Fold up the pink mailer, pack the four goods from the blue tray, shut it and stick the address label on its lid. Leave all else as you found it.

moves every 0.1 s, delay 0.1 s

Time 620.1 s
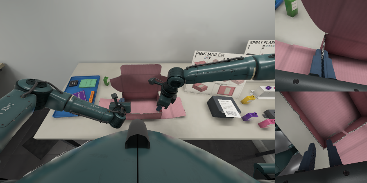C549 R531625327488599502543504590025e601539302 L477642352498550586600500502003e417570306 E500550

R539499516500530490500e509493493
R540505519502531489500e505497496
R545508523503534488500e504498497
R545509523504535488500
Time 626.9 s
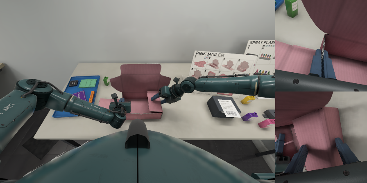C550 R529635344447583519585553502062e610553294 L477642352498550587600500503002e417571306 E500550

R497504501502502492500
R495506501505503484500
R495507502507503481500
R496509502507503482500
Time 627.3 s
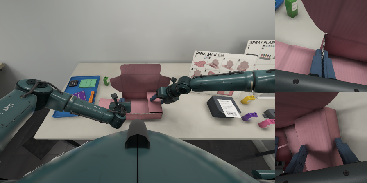C550 R529637344461589524592539501062e606550297 L477642353498550587600500503002e417571306 E500550

R497510502508502482500
R500512502509502483500
R504515502509501484500 L498508500497501500500
R509517503509501486500e483510508 L498506501492501500500
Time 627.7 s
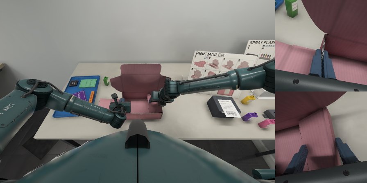C550 R528639344484592535599516501062e597550304 L477642353498550587600500503002e417571306 E500550

R513515504510501490500e491511503 L498505502489501500500
R515514503510501494500e502512497 L499505502489501500500
R511509502507500497500e503508497 L499505501493501500500
hold
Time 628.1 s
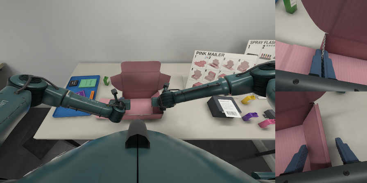C550 R534646345499587549600500501062e594554305 L477641353499559580600500501003e415567307 E500550

R501501501500500500500
hold
R501501501500500500460
R504503501500500497460
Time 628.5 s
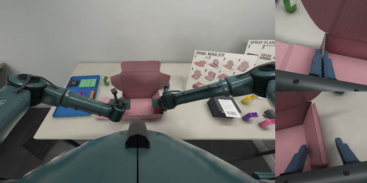C550 R534646345499587550600500501062e594555304 L477641353499560580600500501002e415566307 E500550

R506505501500500495460
R504505500500500497460
R503505500500500499460
hold
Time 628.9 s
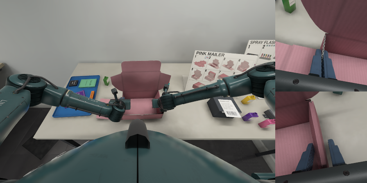C550 R535647345502586551600497502027e593556305 L478641353500560580600500500003e415566307 E500550

hold
R502501500
R500500501500501498500
hold
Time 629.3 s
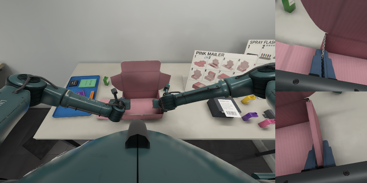C550 R535648345500586550600498502009e594556304 L477641353500560580600499500003e415566307 E500550

L497505500498499501500
R500501501
hold
hold
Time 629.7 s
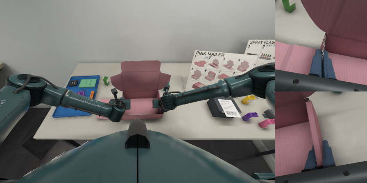C550 R535647345501587550600498502009e594556304 L477641353500560580600499501003e415566307 E500550

hold
R502505501500501499506
R504509501500501500500
R504511501500501500500
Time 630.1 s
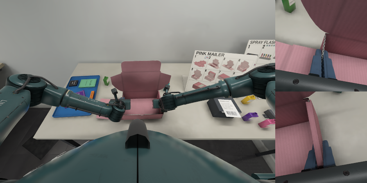C550 R536648345500586550600499502009e594556304 L478641353500560580600500500003e415566307 E500550

R505513501
R506516500
R506518500
R507519500
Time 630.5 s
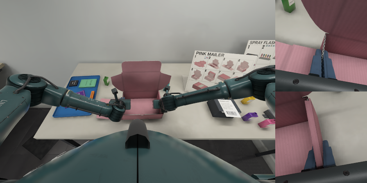C549 R536649345499586550600500502009e595557304 L478641353500560580600499500003e415566307 E500550

R507519500
hold
hold
hold
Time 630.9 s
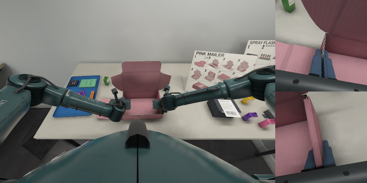C549 R536650345499587549600500502009e595558304 L478641354500560580600499500003e416567308 E500550

hold
R506520501502501500508
R506521501
R506521501502501500500
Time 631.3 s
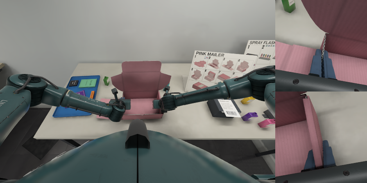C549 R536650345499587549600500502010e595558304 L478641354500560580600499500003e416567308 E500550

hold
hold
hold
hold
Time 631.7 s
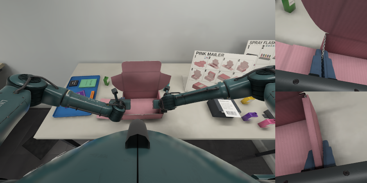C549 R536651345499588548600500501010e595558304 L478641354500560580600499500003e416567308 E500550

R506522502e497513498
R506523502
R506524502
hold
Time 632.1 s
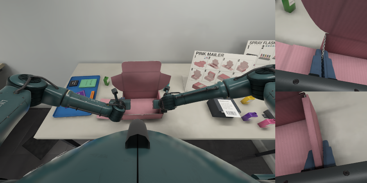C549 R536651345499588547600501502010e594557305 L478641354500560580600499500003e416567308 E500550

hold
hold
hold
hold
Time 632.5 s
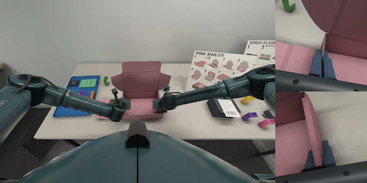C549 R536651345499588547600501502010e594557305 L478641354500560580600499500003e416567308 E500550

L501502502500500500500
hold
L500502503499500500500
hold
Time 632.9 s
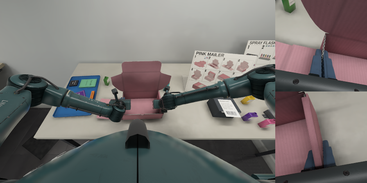C549 R536651345499589546600501502010e594557305 L478641354500560580600499500003e416567308 E500550

R505522503505500499492 L500502502499500500518
R502515503
R498506503
R496503503 L499495498499499500500
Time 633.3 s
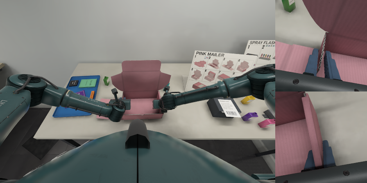C549 R536651345499589546600500502009e594557304 L478642353500560580600499500019e415567307 E500550

L498485492499499501500
R498504502 L498478488499499501500
L499476487498500500500e493485501
L495477487497500500500e490481501
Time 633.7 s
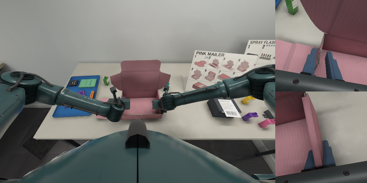C550 R535650345499588548600500502009e594557304 L477634349499562579600500501020e413564307 E500550

L490480486495500501500e487483498
L484484486491499502500
L480487487488499503500
L477491490487499504500
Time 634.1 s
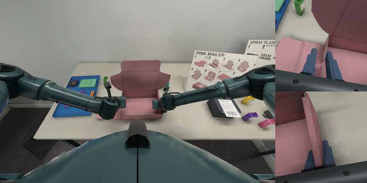C550 R535650345499588548600500502009e594557304 L472626343497569572600502501020e407556306 E500550

L474495494486499505500
L471500497484498506500e483479492
L467505500482497506500e488481493
L462508502479497508500e489484493
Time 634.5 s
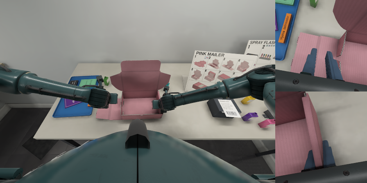C550 R535651345499588548600500502009e594557304 L460624340490583555599511502020e398548302 E500550

L458509503477497509500e491487494
L461511503478496508500e497492498
L468515502480496507500
L476519502482496507500
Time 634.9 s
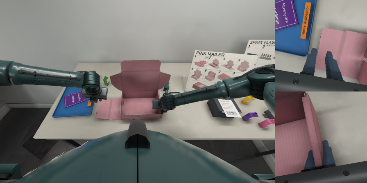C550 R535650345499588548600500502009e594557304 L443628341477594525597523502020e395542300 E500550

L482524501484495507500
L487523501487496506500
L491517501491497504500
L495510500495499502500
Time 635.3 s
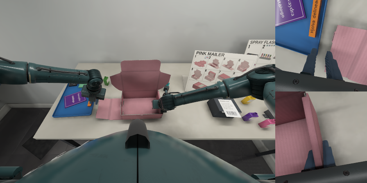C550 R535650345499588548600500502009e594557304 L436636342468595504595532501020e400546303 E500550

L498504500498500501500
hold
hold
L500506503500500500493
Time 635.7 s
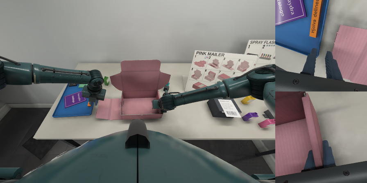C550 R535650345499588548600500502009e594557304 L435638342466594500594534501020e402547305 E500550

L499512504
L499518502
L499522500500500500495
L499522500e505510501
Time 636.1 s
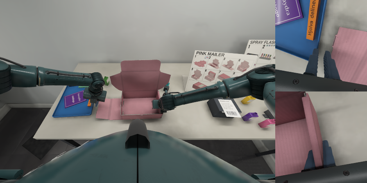C550 R535650345499588548600500502009e594557304 L434644342466594499594534501009e403550305 E500550

L499520500501500500497e506508502
L501514500
L503509500
L507503501
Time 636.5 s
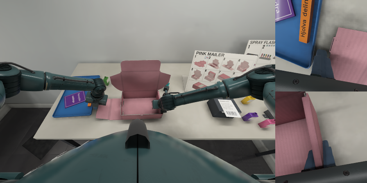C550 R535651345499588548600500502009e594557304 L434652342466594500594534501000e405554306 E500550

L509500501
L511496501500500498500
L515491501500501494500
L519484501500501489500
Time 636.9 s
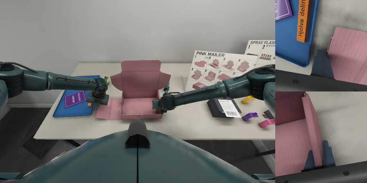C550 R535651345499588547600500502009e594557304 L436651342466594500594534502000e407555306 E500550

L522480500500501485500
L522483500500501484500
L522487501500501485500
L522490501500500486500
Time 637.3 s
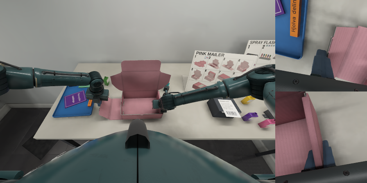C550 R535651345499588547600500502009e594557304 L443644343483599500599517501000e401551303 E500550

L520492502500500488500
L512495502500501493500e498497499
L505498501
L502501501500500499500
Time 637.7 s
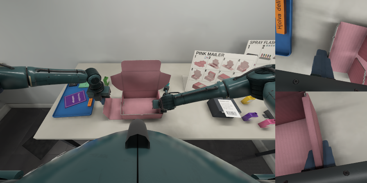C550 R535651345500588547600500502009e594557304 L450640343499600500600501501000e398551302 E500550

L501502500
hold
hold
L502499500499500498540
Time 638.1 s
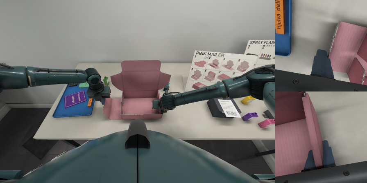C550 R535651345500588547600500501009e594557304 L450640343500600501600500501000e398550302 E500550

L504496500499500495540
L506495500501500488540
L507495500502500480540
L510495501503500475540
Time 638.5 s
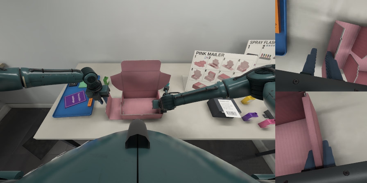C550 R535651345500588547600500502009e593557304 L452638343513599501599487501025e395551299 E500550

L514495501503500473532
L520496501502499472500
L523498502502499473500
L522504502503499475500
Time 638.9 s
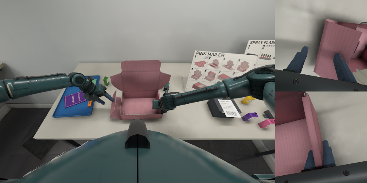C550 R535651345499588548600500502009e594557304 L459635343551586504586449501061e386557290 E500550

L519510502503498479500
L519508502502498488500e505515499
L521502502502498496500
L521496502502498501500
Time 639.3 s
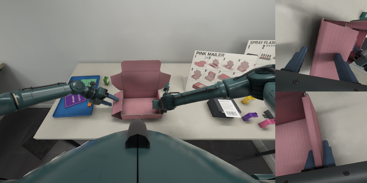C550 R535651345500588547600500502009e594557304 L468638343571570509570429500062e386566286 E500550

L519495501502497503500
L519495502503497507500
L520497502503497511500
L521499502503497513500
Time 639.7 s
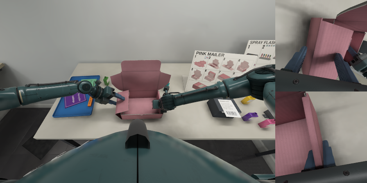C550 R535651345500588548600500502009e594557304 L475636344567573514574433501062e389563290 E500550

L519501502503498514500e522478526
L511501502502498510500e515484517
hold
hold
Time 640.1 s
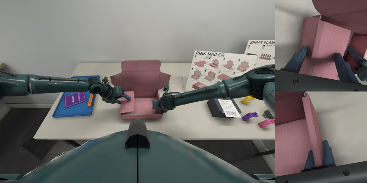C550 R535651345499588548600500502009e593557304 L483635344552583520585447500062e396555300 E500550

hold
L500501501
L501501501500500501500
L503504500502499508500
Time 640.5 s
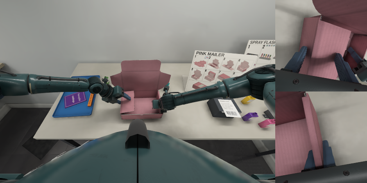C550 R535650345499588547600500502009e594557304 L483635344552583520585447501062e396554300 E500550

L505507500504498515500
L505507501506497518500
L505508501506497518500
L503510500507498518500
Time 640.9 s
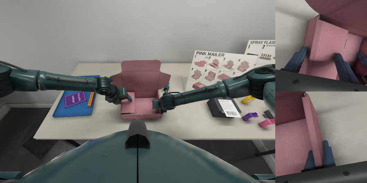C550 R535651345500588547600500502009e594557304 L483637344535590526593464500062e403553304 E500550

L500511500508498518500
L496514501508499516500
L491515502509499514500e519506507
L485516502510499510500
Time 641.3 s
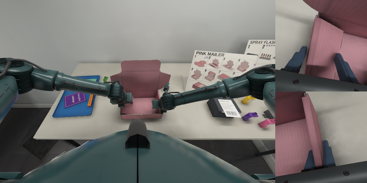C550 R535650345499588547600500502009e593557304 L483641344508592539600492500062e413554310 E500550

L484514502510499506500
L488509501506500503500
hold
L499502501500500501500
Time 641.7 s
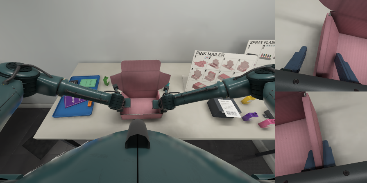C550 R535650345499588548600500502009e594557304 L478646345501587550600499500062e415558309 E500550

hold
hold
L496504501500500503460
L494506501500500505460
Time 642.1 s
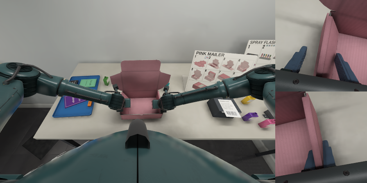C550 R535650345499588548600500502009e593557304 L478646345500587550600500500062e415558309 E500550

L495506501500500504460
L498505500500500501460
R501505501503501500500 L497505500500499501460
hold
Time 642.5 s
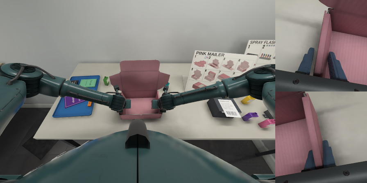C550 R533650345498588547600501502009e593557304 L477647345498586551600503500027e416559310 E500550

L493503501499499502500
L495503500
hold
L499503499
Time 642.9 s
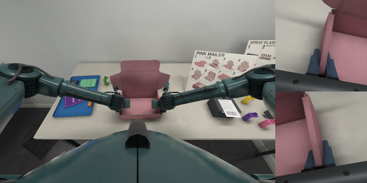C550 R534651345499588547600501502009e593557304 L476647345498586550600502500009e415559309 E500550

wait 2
L498507499499500501506
L496511499499500500500
L495514499
L495516499e502506499
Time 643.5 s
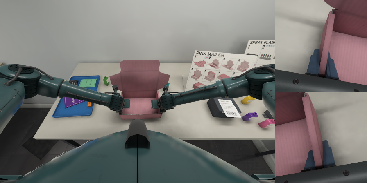C550 R534651345499589546600501502009e593557305 L476648345498586551600501501010e415559309 E500550

L494517499e504506500
L494517499
L494516500500500501500
L494516500
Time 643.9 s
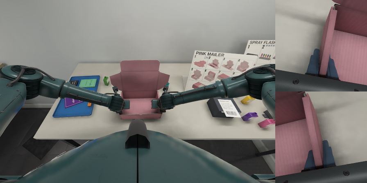C549 R534651345499589546600500501009e593557305 L476650345499587549600501500010e415560309 E500550

hold
hold
R501501503506500500525 L497509500501499501540
R500497504 L500501499501499500540
R500487504505500500500 L501490499502500499540
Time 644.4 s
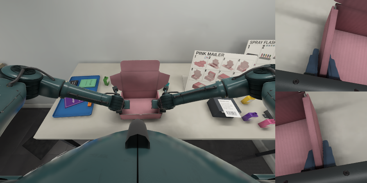C549 R534651345499589546600500501010e593557305 L476650345499587549600501501013e415560309 E500550

R500477501503500500500e505485500 L501478498502500499540e494486501
R499466495498500500500 L502465495498500500540
R500460491495500500500 L502460491494500500540
R501462490493499499500 L501462490493500500540
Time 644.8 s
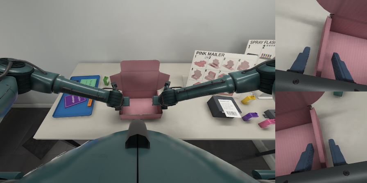C550 R534639344499589546600500501034e595551304 L477639343499589546600500501054e413554309 E500550

R502466492493498499500e507472498 L498469490494501500540e493475499
R505472497493496498500 L493477493493502500540e488479496
R510477501492493496500 L487483495492504501534
R515479508491488494500 L479489497491507501500
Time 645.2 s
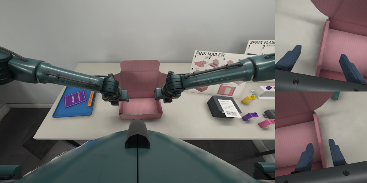C550 R536625341500593537600498506034e599539303 L474627339500593537600500499090e408544308 E500550

R521479515491483492500 L470494498490509501500
R527478520489479490500 L459498499487512502500
R531476523487476488500e501491498 L453499500486514503500e473489480
R532476522487476488500e497487499 L453498498487514503500e475491481
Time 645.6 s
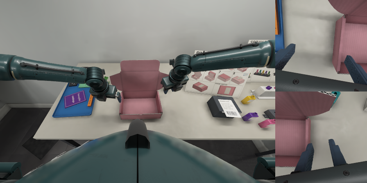C550 R544617346503597525595490528034e602531300 L462624338502597523599501486110e397539302 E500550

R530479518488477490500e495486501 L457498495489512502500e480495480
R523483513492482492500 L460500491491510502500e479498480
R516489508495489494500 L462500489493509502500e481499480
R509495505497495497500 L462500485494509502500e480499477
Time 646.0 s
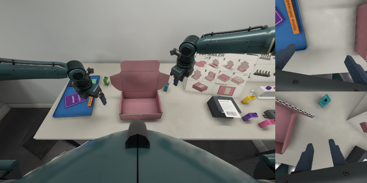C550 R557607354512599510578484561034e601527300 L441624336501600505594500467110e387537293 E500550

R502499502499498499500 L462499482496508501500e478500472
L459499477498507501500e474500463
L456501472499506500500
L454501467500506500500
